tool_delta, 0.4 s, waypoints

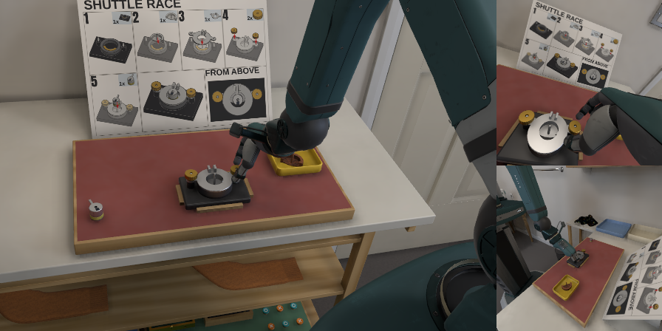R 38 613 771, -37 93 2, 4 -1 100, 24, tips 15 20 124, 15 73 125, 6 45 68. Base. Camera 689, 6 62 79, 100 -9 0

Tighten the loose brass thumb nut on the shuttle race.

R501501500508475471498t500502500i500499500m500499505 B500500500
